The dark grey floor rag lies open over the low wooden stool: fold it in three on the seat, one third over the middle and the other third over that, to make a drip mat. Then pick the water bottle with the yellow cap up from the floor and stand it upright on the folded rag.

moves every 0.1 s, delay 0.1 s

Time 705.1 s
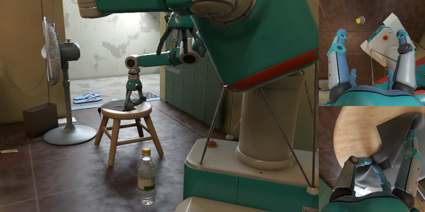C516 R469603614499600500410499544007t500490620i586500616m500510620r414500616e537535591 L517526492500600500533500594126t500573623i573500623m500427623r427500623e460485451

R513500489500503499500i504500498r497500498
R513500489500503500500t500497502i505500497r497500498e517507504
R513501488500503500500i504500497r496500496
R512501489500503500500i503500497m500502501r495500496
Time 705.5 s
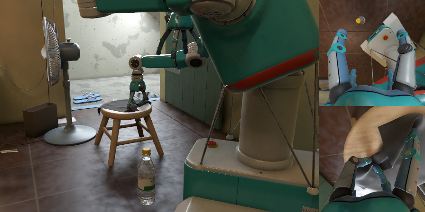C516 R474603608500600501413499549009t500490622i589500614m500512621r411500615e545539592 L517526492500600500533500594126t500573623i573500623m500427623r427500623e460485451

R510501490499503500500i503500497r495500496
R508501493i503500498
Rr497500497
R502500498i501500499
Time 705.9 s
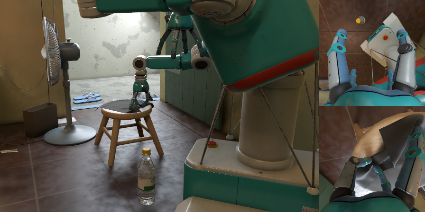C516 R478603604499600500415499552009t500490622i593500611m500513621r407500612e550541593 L517526492500600500533500594126t500573623i573500623m500427623r427500623e460485451

R501495499m500502502
R501488500i501500499
R500480500t500493500i502500498m500504501r495500496
R501477499501500501500t500493500i505500496m500504500
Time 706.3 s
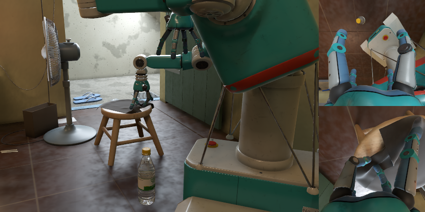C516 R479601604500600500414500552013t500488623i591500613m500514623r409500613e551541593 L517526492500600500533500594126t500573623i573500623m500427623r427500623e460485451

R506480491506498509500i506500495m500504500
R512486482511495518500
R516491478512494522500i502500498
R518494478512494523500
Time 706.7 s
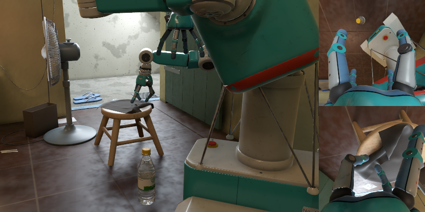C516 R481593600486599508414484548023t500482623i596500609m500518623r404500609e561543596 L517526492500600500533500594126t500573623i573500623m500427623r427500623e460485451

R520500478512494524500i500500499
R523505478511494524500i502500498
R524509478510494524500
R523510480510494522500
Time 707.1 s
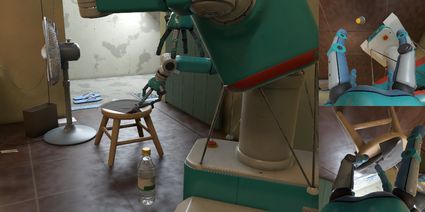C516 R489593591452585522423447535024t500481623i594500611m500519623r404500609e586548592 L517526492500600500533500594126t500573623i573500623m500427623r427500623e460485451

R515506487507496514500
R506501495
hold
hold
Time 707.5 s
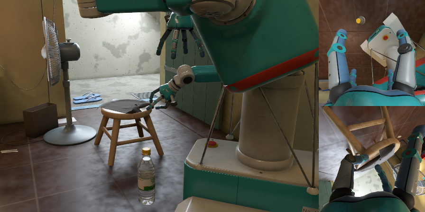C516 R495595585434570526434429526024t500481623i594500610m500519623r404500609e602550583 L517526492500600500533500594126t500573623i573500623m500427623r427500623e460485451

R488492513495504489500t500494500m500506500
R475485525489508478500
R470482530487509474500
R472486530488508475500
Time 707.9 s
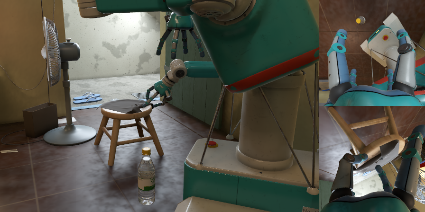C516 R492594589443578525428438532029t500479623i595500610m500521623r404500609e590549590 L517526492500600500533500594126t500573623i573500623m500427623r427500623e460485451

R472493532488505477500
R473498533488504479500
R476501531489503482500
R479504528491502484500
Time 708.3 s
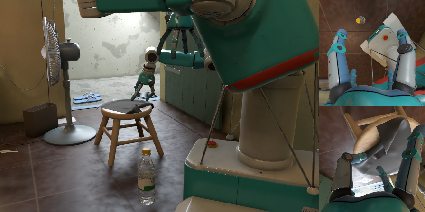C516 R480591603477597512416474547036t500475623i595500610m500525623r404500609e562542597 L517526492500600500533500594126t500573623i573500623m500427623r427500623e460485451

R482507524492502486500
R485510519494502489500
R491513513496501493500
R497516507
